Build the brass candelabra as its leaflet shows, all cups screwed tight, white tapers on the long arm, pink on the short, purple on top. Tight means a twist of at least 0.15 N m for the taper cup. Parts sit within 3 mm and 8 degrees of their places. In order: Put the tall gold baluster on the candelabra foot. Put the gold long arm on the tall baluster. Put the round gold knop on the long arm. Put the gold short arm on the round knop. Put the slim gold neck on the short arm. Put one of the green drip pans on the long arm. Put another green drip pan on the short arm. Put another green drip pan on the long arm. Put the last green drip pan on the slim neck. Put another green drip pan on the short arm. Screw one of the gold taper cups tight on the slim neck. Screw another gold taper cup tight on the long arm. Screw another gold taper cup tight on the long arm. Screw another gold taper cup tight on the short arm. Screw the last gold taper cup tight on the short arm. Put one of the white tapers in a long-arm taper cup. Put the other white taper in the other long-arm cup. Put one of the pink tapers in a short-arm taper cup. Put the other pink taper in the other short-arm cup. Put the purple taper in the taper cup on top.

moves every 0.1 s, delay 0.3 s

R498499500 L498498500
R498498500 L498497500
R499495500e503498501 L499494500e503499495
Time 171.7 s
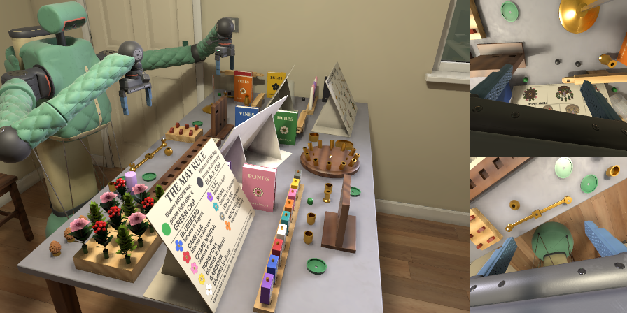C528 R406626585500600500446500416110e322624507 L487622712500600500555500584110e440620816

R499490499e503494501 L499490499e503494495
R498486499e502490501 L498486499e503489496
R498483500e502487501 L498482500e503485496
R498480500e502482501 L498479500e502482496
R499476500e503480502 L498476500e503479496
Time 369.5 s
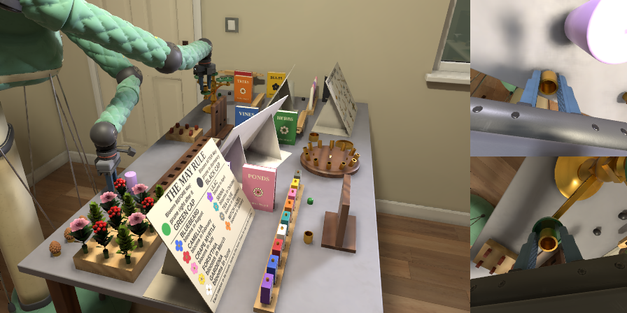C528 R461647715500600500564500577035e435574593 L388683534500600500496500400027e378613657

R500497498500442500500
R499498498500443500500
R498498498500442500500
R499498498500442500500e499494506
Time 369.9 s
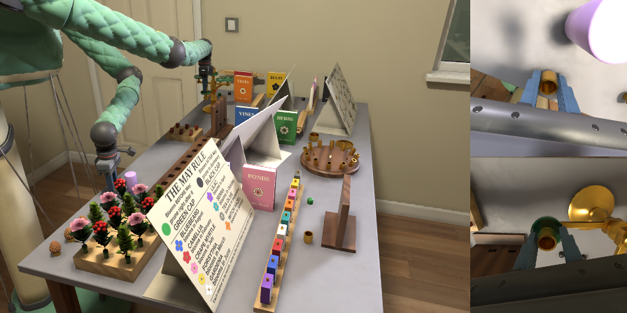C528 R461646715500600500484500599035e438569593 L388683534500600500496500400027e378613657

R499498499500443501500
R499498499500444501500
R500497499501444500500
R499498499501443500500
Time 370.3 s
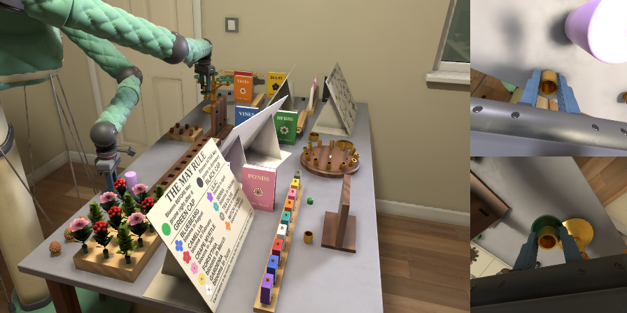C528 R462646715501600500422501563035e440566593 L388683534500600500496500400027e378613657

R499498498500442500500
R499497499500444500500
R500497499500444500500
R500498499500442500500
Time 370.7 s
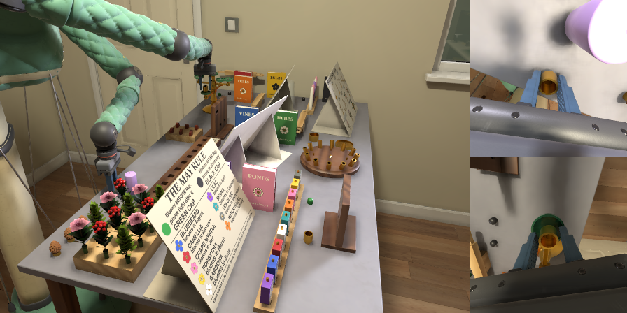C528 R462647716500600500403500475035e442562593 L388683534500600500496500400027e378613657

R499498499500443500500e494498508
R499497498500444500500
R499498498500444500500
R500498498500443500500
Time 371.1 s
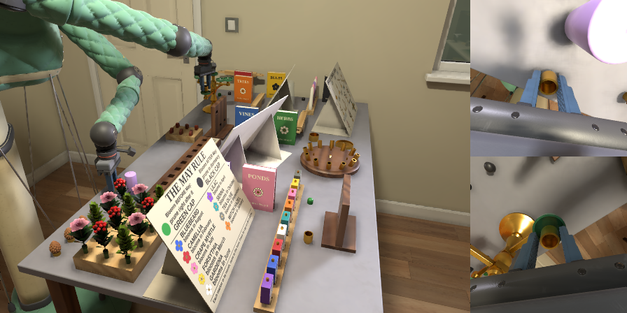C528 R462646716500600500452500412035e443559594 L388683534500600500496500400027e378613657

R499498499500443500500
R499498498500444500500
R499498498500444500500
R499498498500446500500
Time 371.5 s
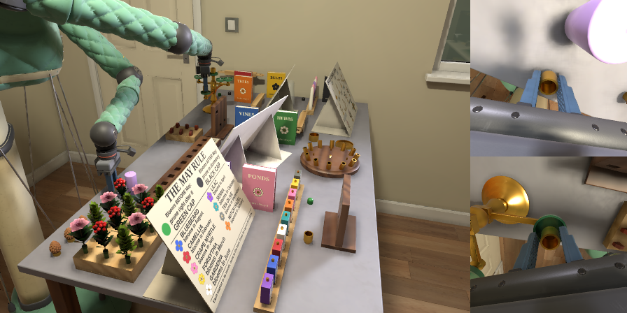C528 R461646716500600500521500402035e444557594 L388683534500600500496500400027e378613657

R499497499500465500500
hold
hold
R499499498
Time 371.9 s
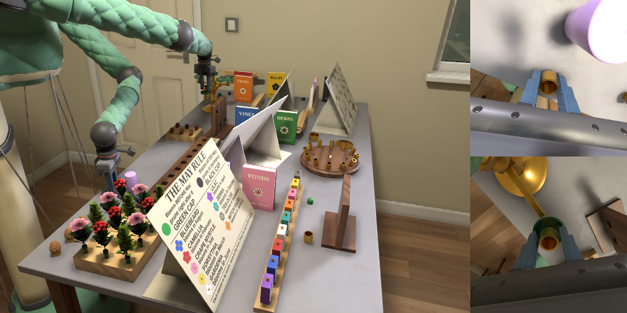C528 R461646716500600500588500453035e445554595 L388683534500600500496500400027e378613657

hold
hold
R499498498500523500482
R499498499500546500500e490511505
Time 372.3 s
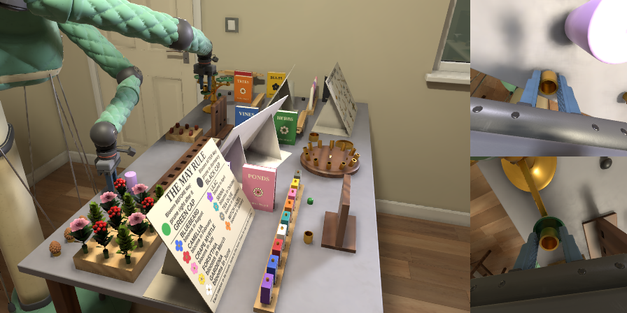C528 R461646716500600500590500457035e445554595 L388683534500600500496500400027e378613657

R499498499500556500500
R498498499500556500500
R498498499500557500500
R498499499500558500500
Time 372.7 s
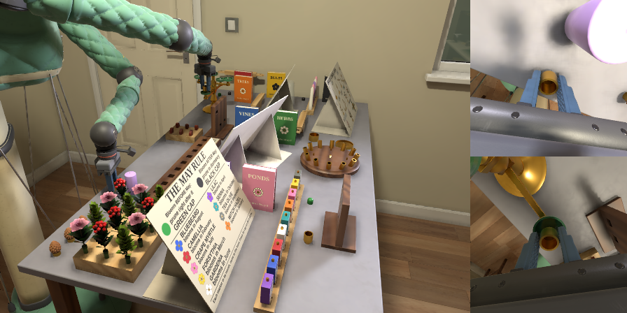C528 R461646716500600500572500431027e444556594 L388683534500600500496500400027e378613657

R498499500500557500500
R497498500500558500500
R497499500500557500500
R498499501500557500500
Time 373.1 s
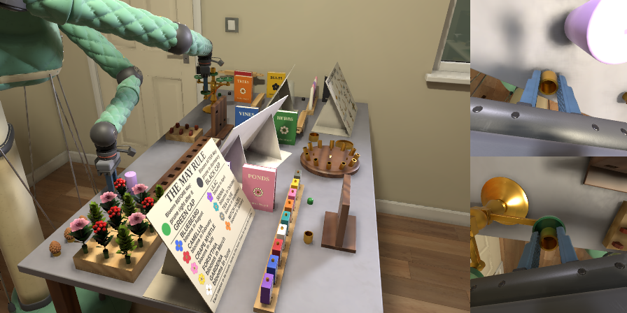C528 R462646716500600500500500400026e444558594 L388683534500600500496500400027e378613657

R498499501501557500500e490510506
R498499501501557500500
R498498501501558500500
R498498502501558500500
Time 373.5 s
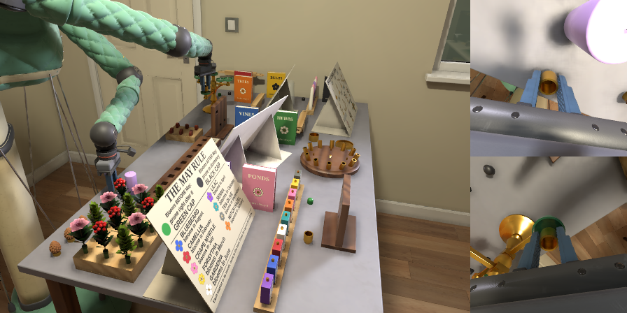C528 R462646715500600500420500440026e442561593 L388683534500600500496500400027e378613657

R499498501500557500500
R499499500500558500500e489510506
R498499500500557500500
R499499500500556500500
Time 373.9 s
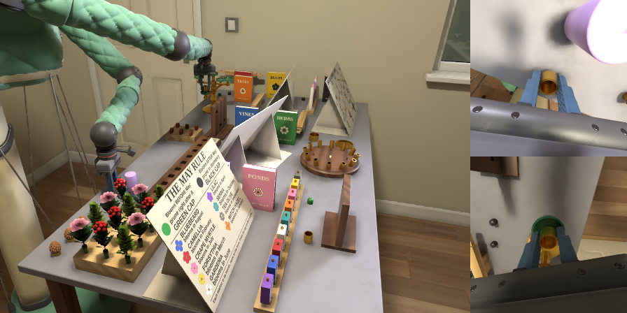C528 R462646715500600500402500518026e441564593 L388683534500600500496500400027e378613657

R499499501500557500500
R499499501500557499500
R499499500500558499500e487509507
R499499500500557500500
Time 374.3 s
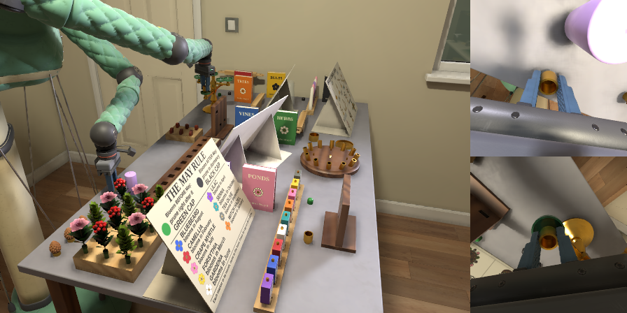C528 R461646715500600500446500584026e439568593 L388683534500600500496500400027e378613657

R499498500500558500500
R499498500500558500500
R499498500500559500500
R499498500500559500500
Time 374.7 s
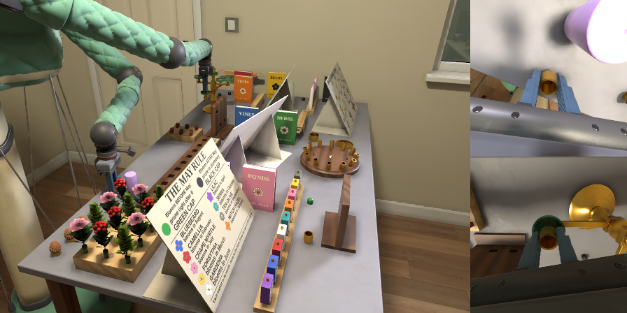C528 R461646715500600500526500597026e436572592 L388683534500600500496500400027e378613657

R499498501500557500500e485508509
R499498501500538500500
R499498501500516500500
hold
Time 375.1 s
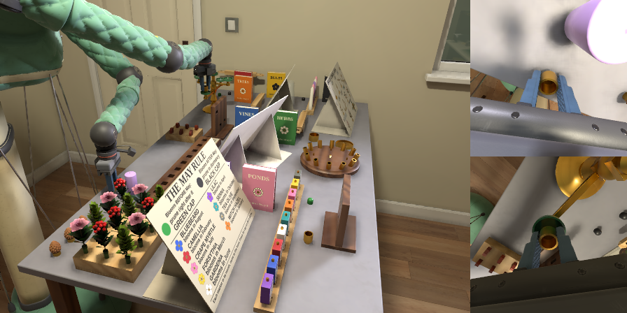C528 R461646715500600500590500545026e433576593 L388683534500600500496500400027e378613657

hold
R499498499500500500500
hold
hold
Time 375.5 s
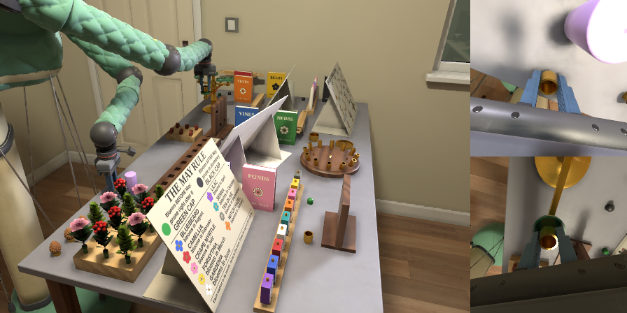C528 R461646715500600499598500522026e432577593 L388683534500600500496500400027e378613657

hold
R499498498500500500500
hold
hold
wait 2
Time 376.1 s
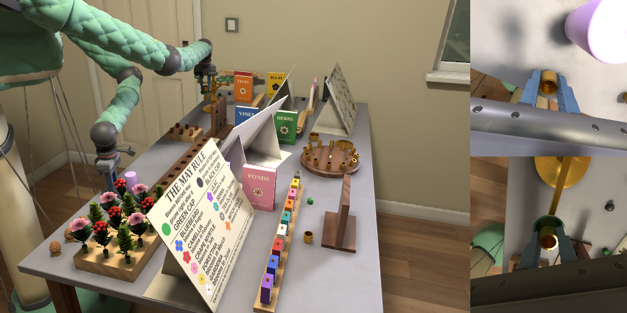C528 R461647715500600499598500521026e432578592 L388683534500600500496500400027e378613657

R499498500500476500515e505483507
R499498500500453500509
R500498500500444500500
R500498499500443500500
R500498499500443500500
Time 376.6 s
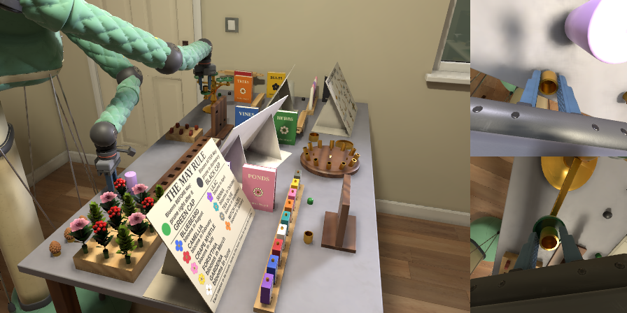C528 R461646715500600499586500551041e435574593 L388683534500600500496500400027e378613657

R500497498500442500500
R499498498500442501500
R499498498500442501500
R499497499501443500500
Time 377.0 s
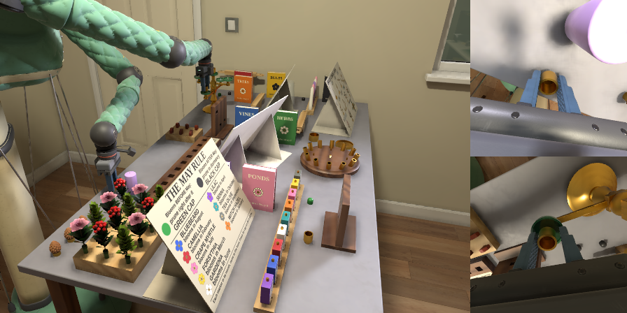C528 R461647715501600499521500598035e438569593 L388683534500600500496500400027e378613657

R499498499501444500500
R499498499500443500500
R499497499500443500500
R499498499500443500500
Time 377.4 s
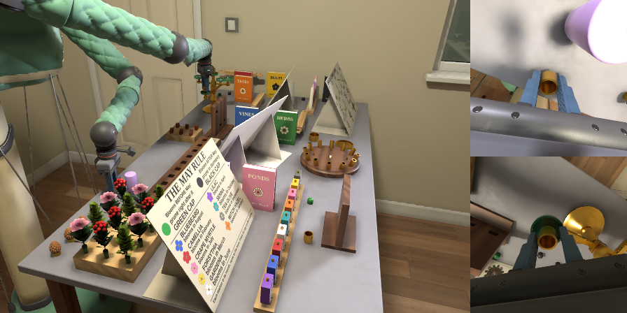C528 R462647715500600500442500581035e441565593 L388683534500600500496500400027e378613657

R499498498500443500500
R499497498500443500500e496497507
R499497498500442500500
R499499498500444500500
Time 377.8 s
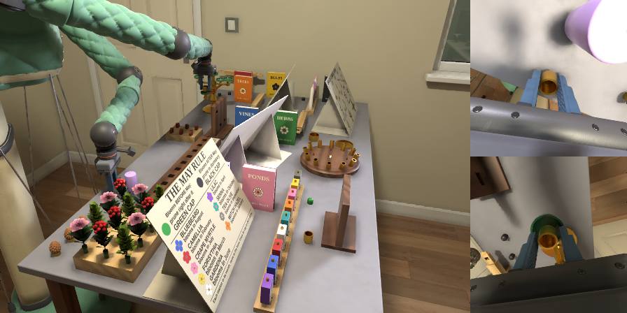C528 R462647716500600500401500513035e442561594 L388683534500600500496500400027e378613657

R500498499500442500500
R499498499500443501500
R499497498500442500500
R499497498500443500500
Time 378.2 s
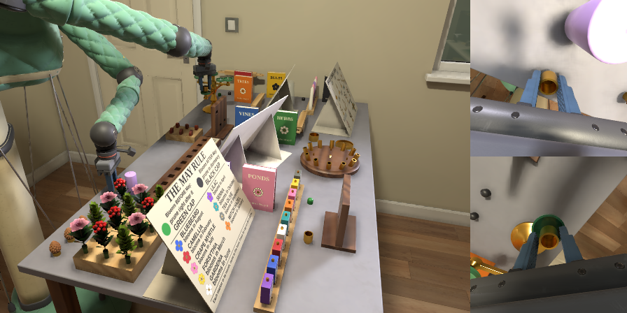C528 R462647716500600500423500436035e443559594 L388683534500600500496500400027e378613657

R500498498500443500500
R499498499500443500500
R500498498500443500500
R499497499500443500500
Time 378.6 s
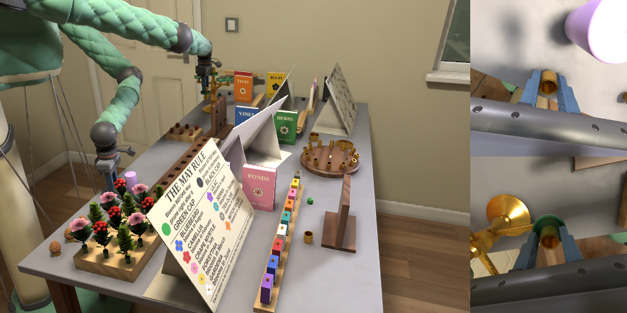C528 R461646716500600500486500401035e444557594 L388683534500600500496500400027e378613657

R499498498500443500500
R499498498500443500500e494501507
R499498498500460500500
R499498499500481500500
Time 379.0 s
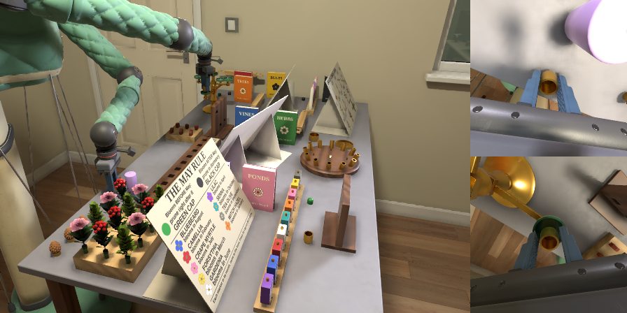C528 R461646716500600500563500423035e445554595 L388683534500600500496500400027e378613657

hold
hold
R499498498500523500482
R499498498500546500500
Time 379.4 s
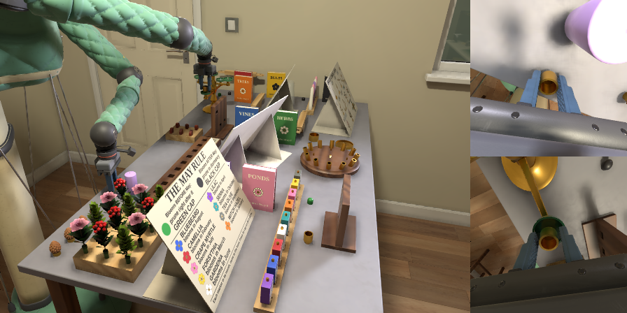C528 R461646716500600500592500460035e445553595 L388683534500600500496500400027e378613657

R499498499500558500500
R499498499500557500500
R499498499500556500500e490511505
R499499499500558500500
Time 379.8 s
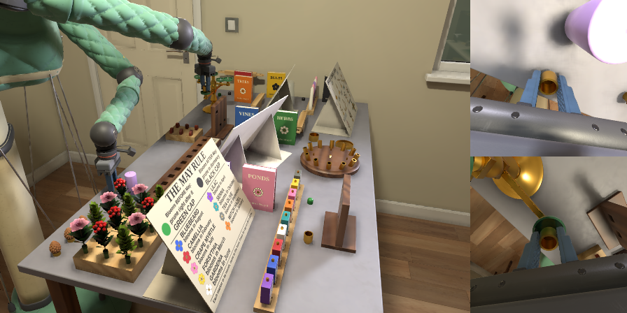C528 R461646716500600500559500419026e445554595 L388683534500600500496500400027e378613657

R499499499500557500500
R499499500500557500500
R499499500500557500500
R499499500500558500500
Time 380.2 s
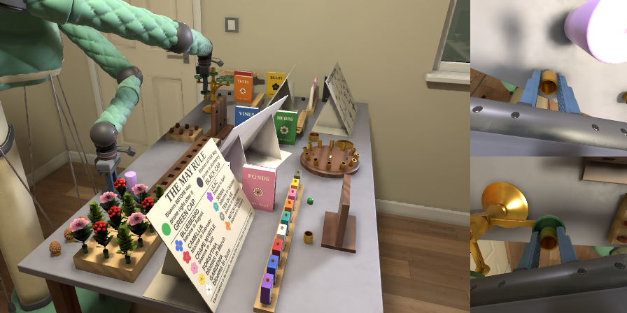C528 R462646716500600500481500402026e444557594 L388683534500600500496500400027e378613657

R499499501500558500500
R499499501500558500500
R499499501500557499500
R500499501500558499500e489510505
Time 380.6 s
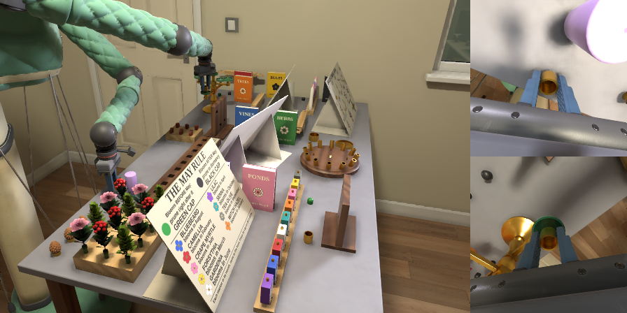C528 R462647715500600500415500448026e443559594 L388683534500600500496500400027e378613657

R500499501501558499500
R499499500501558500500
R499499500501557500500
R499499500501557500500
